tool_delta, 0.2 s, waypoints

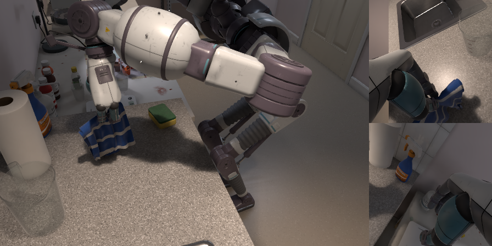R -253 456 1009, 0 100 0, -96 0 -27, 52, tips 21 22 153, 29 94 155, 6 94 154. L -207 513 657, -13 96 26, -44 -29 85, 0, tips 22 -40 152, 30 -58 153, 6 -56 152. Camera 832, 1 63 78, 100 -1 0

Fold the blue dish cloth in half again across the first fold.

R500500500500500500501t500500500i500499499m500500500 L499504497497500500500t503470489i498520491m501506496
